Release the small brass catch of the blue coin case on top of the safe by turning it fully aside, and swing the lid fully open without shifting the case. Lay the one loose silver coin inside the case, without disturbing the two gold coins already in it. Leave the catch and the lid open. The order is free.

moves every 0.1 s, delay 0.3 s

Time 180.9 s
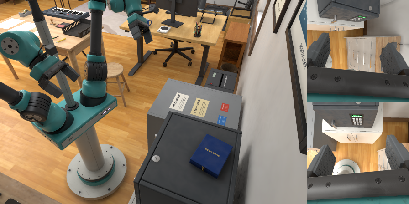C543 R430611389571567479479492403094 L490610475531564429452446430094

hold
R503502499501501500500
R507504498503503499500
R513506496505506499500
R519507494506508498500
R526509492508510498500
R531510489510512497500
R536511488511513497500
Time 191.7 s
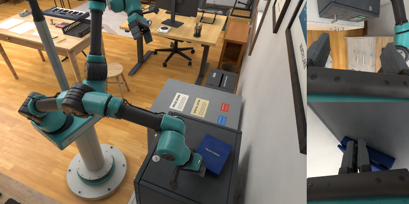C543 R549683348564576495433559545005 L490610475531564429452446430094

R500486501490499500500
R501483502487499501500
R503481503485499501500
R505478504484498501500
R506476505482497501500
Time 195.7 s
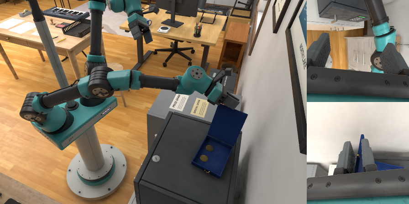C543 R585640398584534458468469410017 L490610475531564429452446430094

R495493503
hold
hold
hold
hold
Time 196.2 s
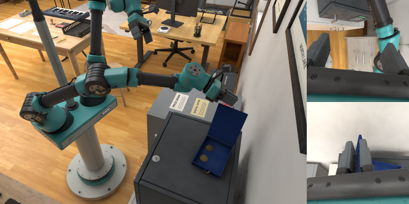C543 R583637399584534458468468411011 L490610475531564429452446430094

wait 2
R489499497
R477500493501501501504
R465502486505502504500
R459509484508503506511
R452510480509504507500
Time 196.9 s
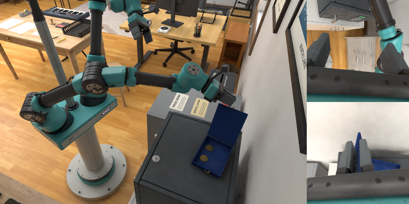C543 R579637398584534458468469411011 L490610475531564429452446430094

R451516479509504508508
R451518478509503508500
R452520479510504508507
R454519480510504508500
R456520481510504509508
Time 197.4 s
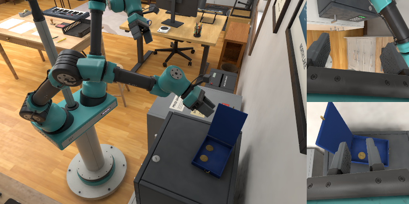C543 R556643388577549459466478409031 L490610475531564429452446431094

R457522482509504508500
R456526482509504508500
R455527480510504508500
R456526481510504508500
R458525482509504508500
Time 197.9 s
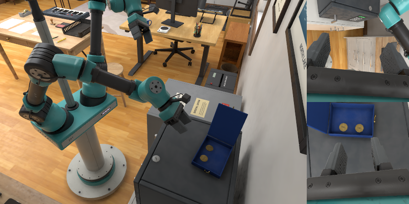C543 R532654378566566464461489408046 L490610475531564429452446430094

R462524485508503507500
R473522489505502505500
R483517492
R492511496
hold
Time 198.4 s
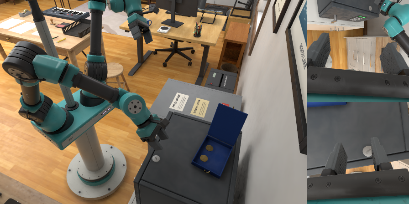C543 R510667368555579472457498410046 L490610475531564429452446430094

hold
hold
R502506498500500499500
R503512496499500498500
R504519495499500498500
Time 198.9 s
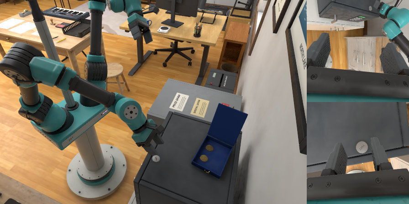C543 R507671367554580472456498410046 L490610475531564429452446430094

R505522496499500497500
R504523497
R502521499499499498500
R501517499
R500510499
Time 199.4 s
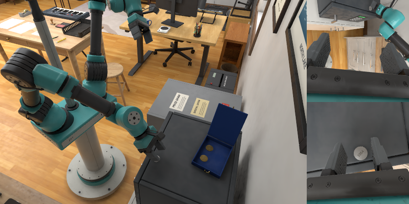C543 R509680365556577471456498410046 L490610475531564429452446430094

R500505500
hold
hold
R500502500500500501497
hold
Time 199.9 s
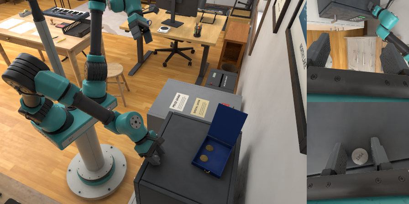C543 R509686365558576471456498410046 L490610475531564429452446430094

R500502499500500501497
hold
R499502499499500500497
hold
R499502499499500501497
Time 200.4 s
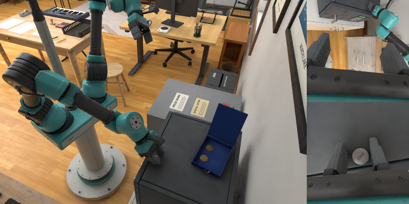C543 R509686365558576471457499410042 L490610475531564429452446430094

hold
R499502498499500501497
hold
R499502498500500501497
hold
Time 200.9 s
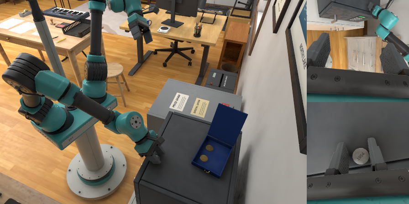C543 R509686365558576471457499410035 L490610475531564429452446430094

R500502499499500500497
hold
R500502499499500501497
hold
R500502499
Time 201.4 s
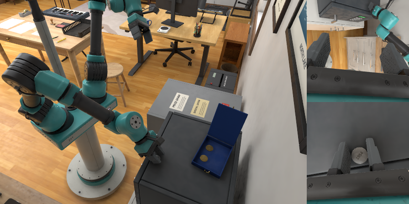C543 R509686365558576471457499410031 L490610475531564429452446430094

R500502499500500500497
hold
hold
R500495498
R502486498
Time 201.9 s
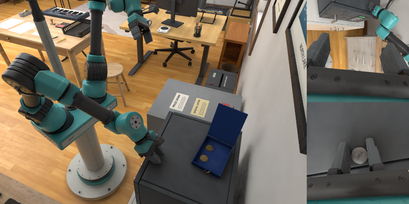C543 R509686365558576471457499410031 L490610475531564429452446430094

R510475499499501500500
R520471499
R533476500500501499500
R542485500
R546493500499501499500
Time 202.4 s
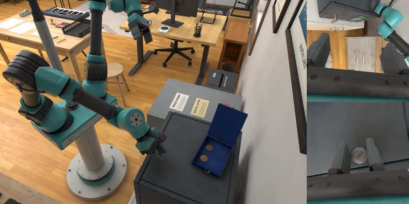C543 R512678364558576470456498410031 L490610475531564430452446430094

R546496500499502498500
R547499500
R549500500499502498500
R550502500
R550503500
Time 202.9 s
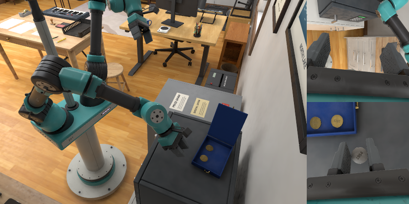C543 R535673364559575469454499411031 L490610475532564430452446430094

R545504500499501498500
R540505499499502498500
R533505498
R526505500
R520505499
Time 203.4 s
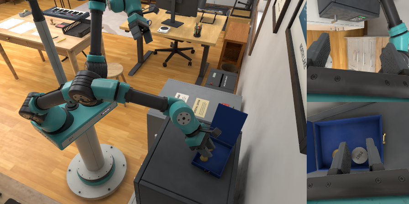C543 R560674364560573467452500412031 L490610475532564430452447430094

R513504500
R506503500
hold
hold
hold
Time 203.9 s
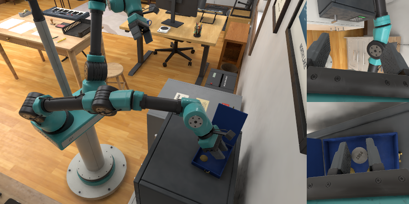C543 R571677364560573467452500413031 L490610475531564430452446430094

R500504499
R500509499
R500514499
R499515499
R499513498
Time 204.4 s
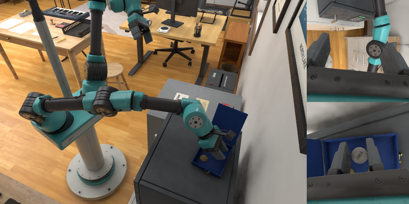C543 R571677364560573466451500413031 L490610475531564429452446430094

R500508498
R500505499
hold
hold
hold
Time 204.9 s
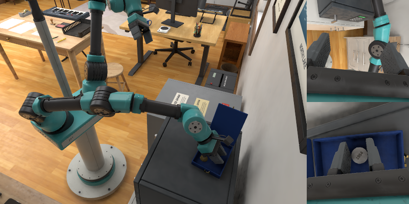C543 R571684363560573466451500413031 L490610475531564429452446430094

R500500500500500500508
hold
hold
hold
R500498499
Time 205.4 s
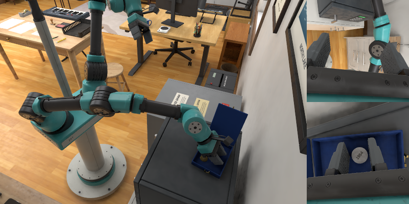C543 R571684363560573466451500413037 L490610475531564429452446430094

R499492500
R498484501
R496472501
R493466501501500500531
R486468505
R480473508500500500500
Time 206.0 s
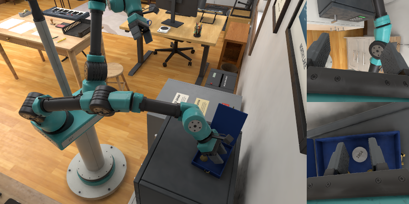C543 R571682363560573466451500413039 L490610475531564429452446430094

R475475509
R470478511
R464477513
R461479515
R462483515
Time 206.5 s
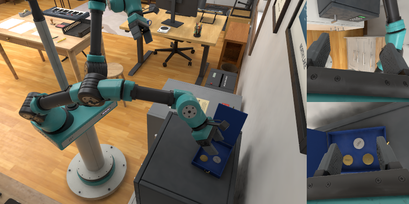C543 R562665366560573467451500413068 L490610475531564429452446430094

R469488512
R477493507
R488498503
R496499501
hold
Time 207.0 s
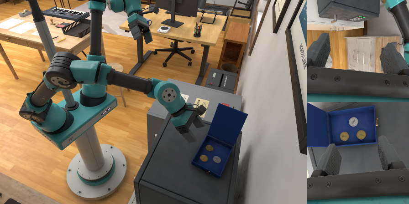C543 R543655373560572466451500413070 L490610475531564429452446430094

hold
hold
hold
hold
hold
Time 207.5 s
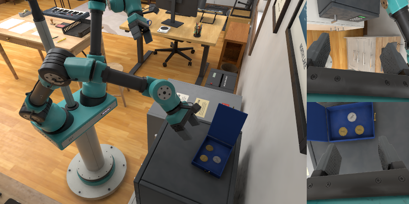C543 R540654374560573467451500413070 L490610475531564429452446430094

hold
hold
hold
hold
hold
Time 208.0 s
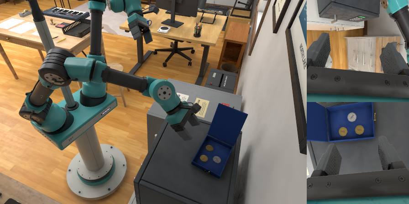C543 R540654374560573467451500413070 L490610475531564429452446430094

done
